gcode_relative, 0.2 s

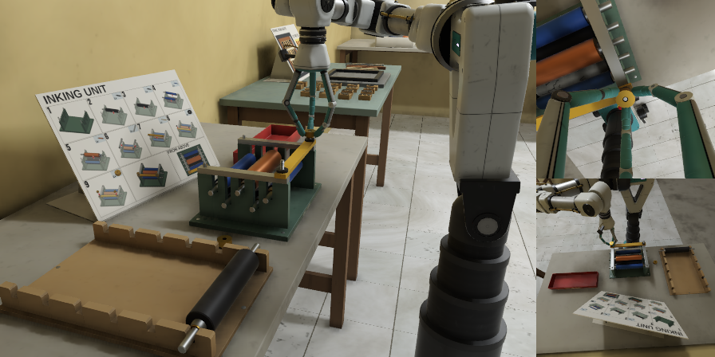R 362 -216 157, 0 0 -100, -82 -57 0, 22, tips 0 -17 199, 14 8 199, -16 10 199. Camera 179 836 457, 24 -90 -37, -97 -26 0

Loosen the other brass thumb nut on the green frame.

G91 G1 X0.0 Y-0.1 Z0.0 A0.0 B-0.1 C23.6 S7.6
